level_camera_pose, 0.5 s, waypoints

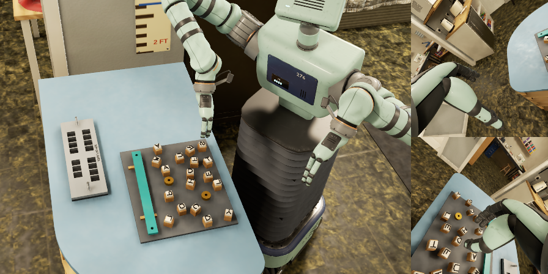R 85 1115 1105, 0 100 0, 0 0 -100, 36, tips 12 15 105, 17 64 106, 3 64 106. L 352 973 841, 0 100 0, 63 0 78, 81, tips 13 10 103, 18 -89 104, 3 -90 105. Base. Camera 1308, 5 72 69, 100 -8 0
R521779526500600500500500400036t500500500i500500500m500500500 L588743460500600500563500578081t500500500i500500500m500500500 B500500500

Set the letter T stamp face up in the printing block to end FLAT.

R522783527500600500512500401030t500502500i500498500m500499499
